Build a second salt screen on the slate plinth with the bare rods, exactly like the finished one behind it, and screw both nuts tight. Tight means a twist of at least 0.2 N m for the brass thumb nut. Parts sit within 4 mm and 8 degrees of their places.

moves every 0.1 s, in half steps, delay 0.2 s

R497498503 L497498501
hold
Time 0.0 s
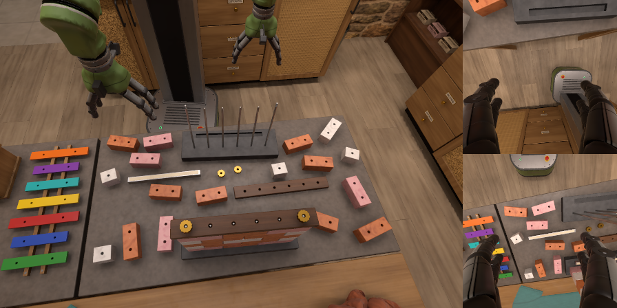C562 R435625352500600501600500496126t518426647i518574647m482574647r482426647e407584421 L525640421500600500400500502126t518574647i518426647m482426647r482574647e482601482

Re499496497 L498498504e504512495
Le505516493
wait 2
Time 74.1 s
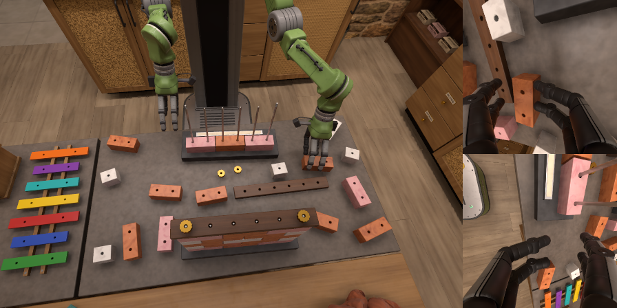C562 R454667381498595468510468406049t519509636i518573647m482574646r482509633e438629473 L575687356497594466505534594051t519497641i518431646m482431646r482498639e549629449

hold
hold
L499498502
L499500502
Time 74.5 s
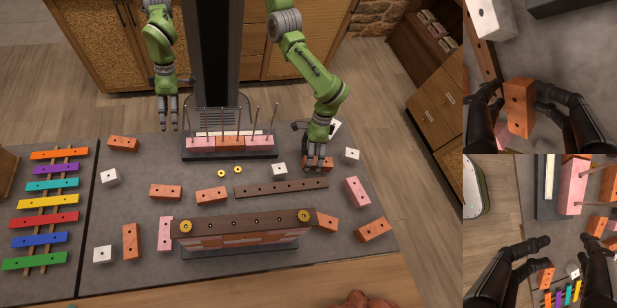C562 R453667381498595468510468406049t519509636i518573647m482574646r482509633e438629473 L574691356497594466505534594051t519497641i518431646m482431646r482498639e548630449

Lt500491493i500505500m500505500r500493494
Lt500484486i500515503m500514503r500490493
Li500515503m500515503r500491493
Lt500497497i500515502m500515502r500494494
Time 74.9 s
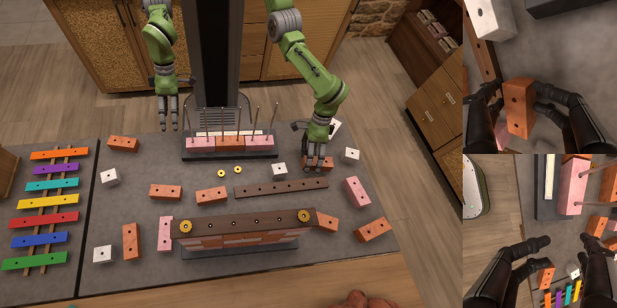C562 R454667381498595468510468406049t519509636i518573647m482574646r482509633e438629473 L574691356497594466505534594038t519490635i518436647m482436647r482492634e548630449

Lt499490491i500515502m500515502r500492493
Lt499487489
Li500512502m500512502
Li500513503
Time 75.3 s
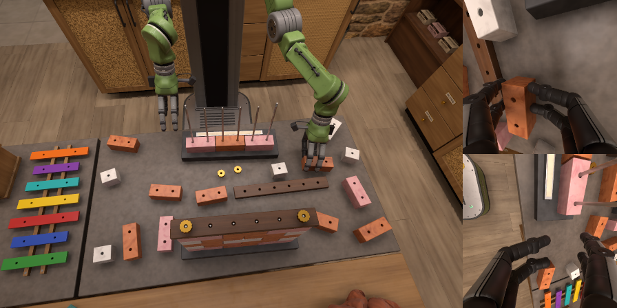C562 R454667381498595468510468406049t519509636i518573647m482574646r482509633e438629473 L574691356497594466505534594034t518488633i518437647m482439647r482492633e548630449

Lt500489490m500514502r500493494
Li500516503
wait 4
L499494502
hold
hold
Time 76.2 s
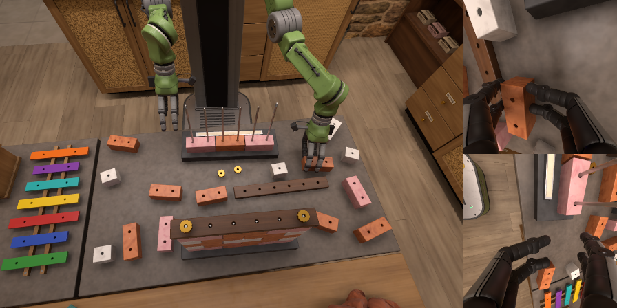C562 R454667381498595468510468406049t519509636i518573647m482574646r482509633e438629473 L574691356497594466505534594035t518487633i518436647m482438647r482491632e548630449

L501496503
hold
L499494502
L497486501
L497476501
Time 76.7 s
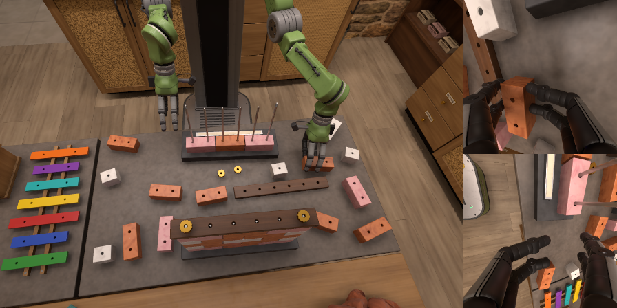C562 R454667381498595468510468406049t519509636i518573647m482574646r482509633e438629473 L575691356497594466505534594035t518487633i518436647m482438647r482491632e549630449

L497464501
L497456501
L497444501e499496497
L499442502
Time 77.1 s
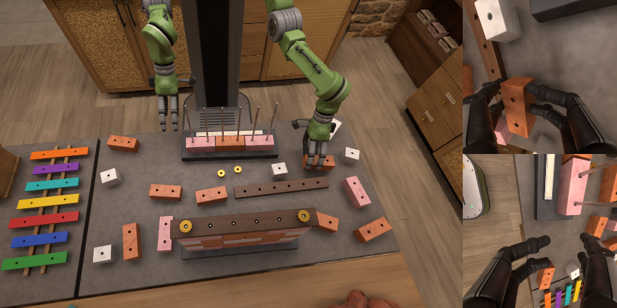C562 R454667381498595468510468406049t519509636i518573647m482574646r482509633e438629473 L574685356497594466505534594035t518487633i518436647m482438647r482490632e548629449

L499462502
L499484502
hold
hold
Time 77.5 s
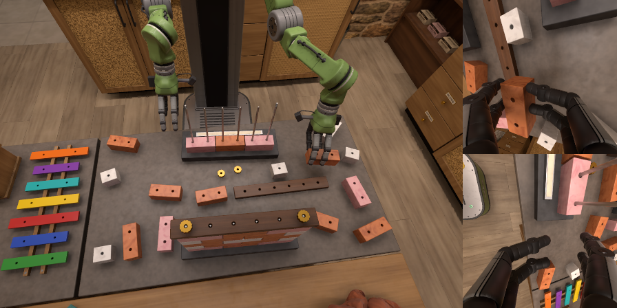C562 R453667381498595468510468406049t519509636i518573647m482574646r482509633e438630473 L574677356497594466505534594035t518487633i518436647m482438647r482490632e549628448

L486470488499498497500
L469444473
L447434454499498497500
L431442446501496498500
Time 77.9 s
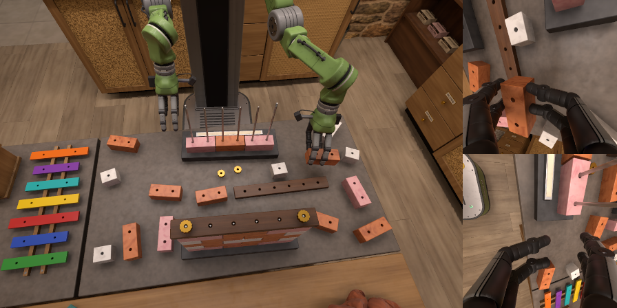C562 R454667381498595468510468406049t519509636i518573647m482574646r482509633e438630473 L571671353498594466505534594035t518487633i518436647m482438647r482490632e548626446

L423442448
L421438461500498500500
L416432474500498500500
L414428487500498500500
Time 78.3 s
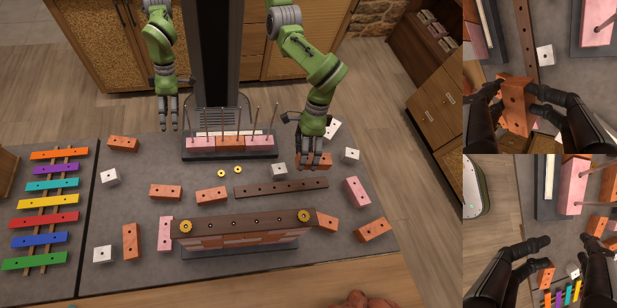C562 R453667381498595468510468406049t519509636i518573647m482574646r482509633e438630473 L556660342500595467503533594035t518487632i518436647m482438647r482490632e543619437

L416426497498498499500
L418428506501496498500
Re501498498 L418428518e466478491
L421426526500498500500
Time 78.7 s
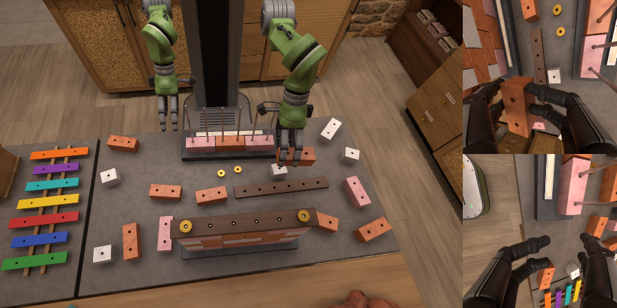C562 R453667381498595468510468406049t519509636i518573647m482574646r482509633e438630473 L538645341501595468501532595035t518487632i518436647m482438647r482490632e536612433

L424430541500498500500
L427438557501498498500
L434452574501498498500
L444466586500498500500
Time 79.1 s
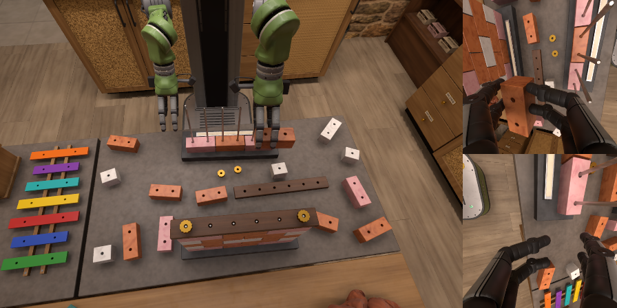C562 R453667381498595468510468406049t519509636i518573647m482574646r482509633e438629473 L521631349503595468499532595035t518487632i518436647m482438647r482490632e529608436

L455476587
L464484578
L475500557
L487514534
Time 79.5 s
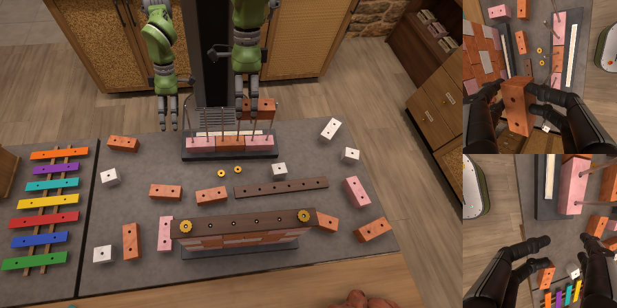C562 R453667381498595468510468406049t519509636i518573647m482574646r482509633e438630473 L511625366503594467498533594035t518487632i518436647m482438647r482490632e526608449

L496514516
hold
hold
hold
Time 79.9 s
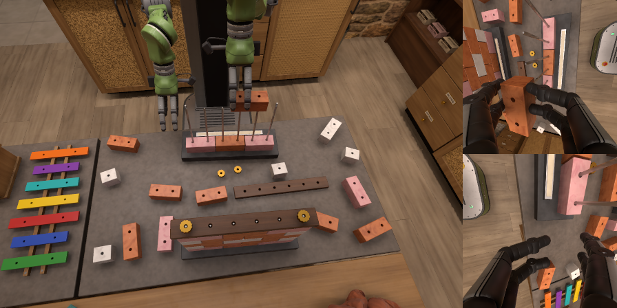C562 R453667381498595468510468406049t519509636i518573647m482574646r482509633e438630473 L509628370503595468498532595035t518487632i518436647m482438647r482490632e526609453

hold
hold
L500498504
L500500504
hold
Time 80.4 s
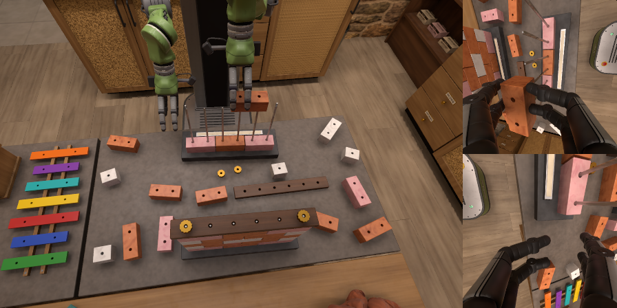C562 R453667381498595468510468406049t519509636i518573647m482574646r482509633e438630473 L509627370503595468498532595035t518487632i518436647m482438647r482490632e526609453

hold
hold
L504494502501500498500
L505492503502500496500
L505494503
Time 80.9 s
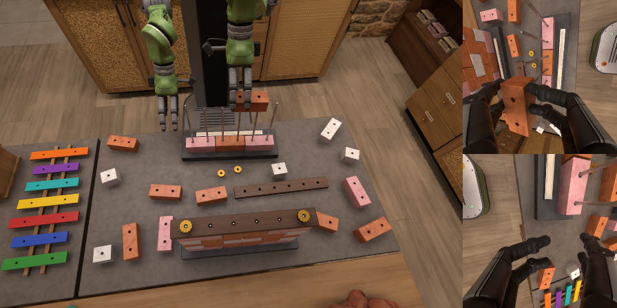C562 R453667381498595468510468406049t519509636i518573647m482574646r482509633e438630473 L509628371503595468498532595035t518487632i518436647m482438647r482490632e526609453

L503500504
L500508504
L500514504
hold
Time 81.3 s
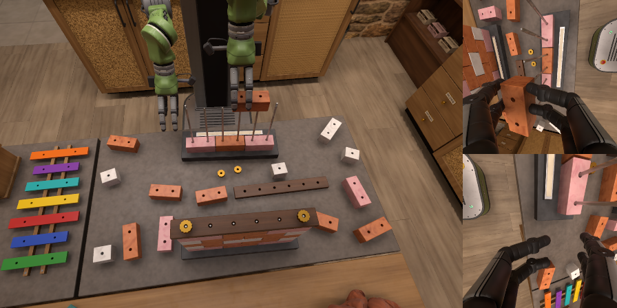C562 R453667381498595468510468406049t519509636i518573647m482574646r482509633e438630473 L510628371504595469499531595035t518487632i518436647m482438647r482490632e526609453

L501502503
hold
hold
hold
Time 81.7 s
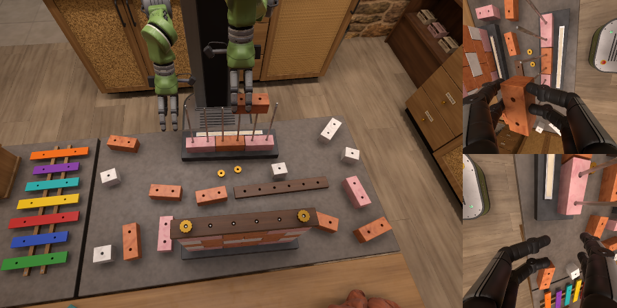C562 R453667381498595468510468406049t519509636i518573647m482574646r482509633e438630473 L510630371504595469499531595035t518487632i518436647m482438647r482490632e526610453

hold
L502508501499498497500
L500522500500498496500
L499534502
L501544503
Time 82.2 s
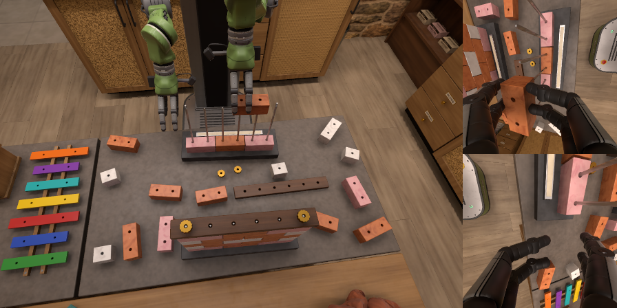C562 R453667381498595468510468406049t519509636i518573647m482574646r482509633e438630473 L510633371506595470498530595035t518487632i518436647m482438647r482490632e526611453

L502570505
L502590505
L500600504
L499598502
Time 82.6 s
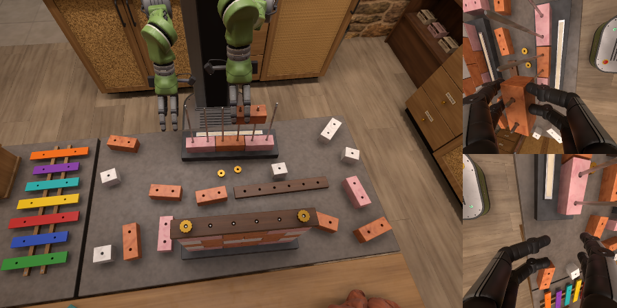C562 R453667381498595468510468406049t519509636i518573647m482574646r482509633e438630473 L510648371506595470498530595035t518487632i518436647m482438647r482490632e527619457

L499586502
L501568503
L501548503
L501534503
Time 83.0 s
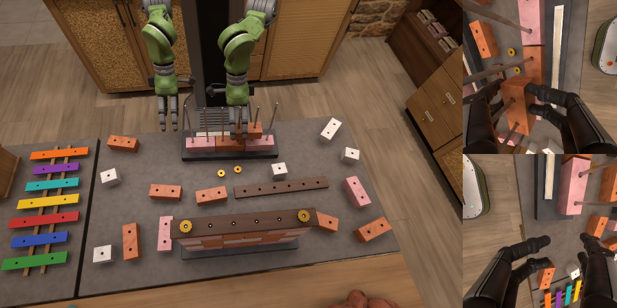C562 R453667381498595468510468406049t519509636i518573647m482574646r482509633e438630473 L510667371506595470498530595034t518486632i518436647m482438647r482490632e528626460

L501520503
L500510504
hold
hold
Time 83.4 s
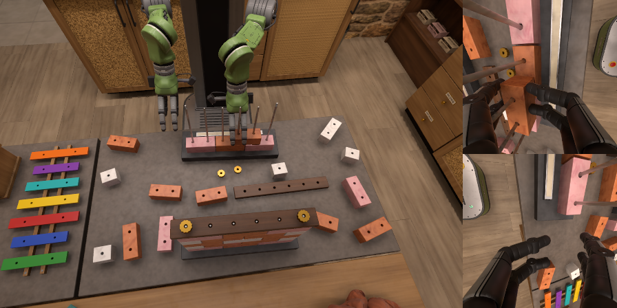C562 R453667381498595468510468406049t519509636i518573647m482574646r482509633e438630473 L510672371506595470498530595034t518486632i518436647m482438647r482490631e529628462

hold
Lt500507505i500500501m500499501r500504504
Lt500513510i500505503m500505503r500505505
Lt500519512r500506505
Lt500512507i500505503m500505503r500502502
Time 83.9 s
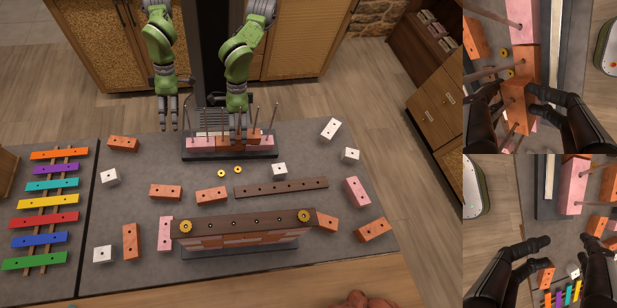C562 R453667381498595468510468406049t519509636i518573647m482574646r482509633e438630473 L510672371506595470498531595041t518492637i518435647m482437648r482492634e529628462

Lt500498499i500505503m500505503r500499500
Lt500491495i500503502m500503502r500498499
Lt500491495i500499501m500498501
hold
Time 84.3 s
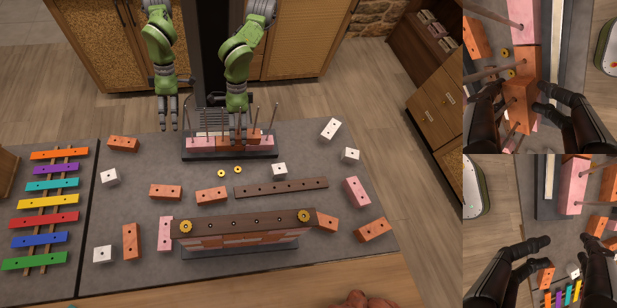C562 R453667381498595468510468406049t519509636i518573647m482574646r482509633e438630473 L510672370506595469498531595046t518498641i518436650m482437650r482494636e529628462

hold
Lt500499499i500487494m500488495
Li500486494e499510493
Li500487494m500489495
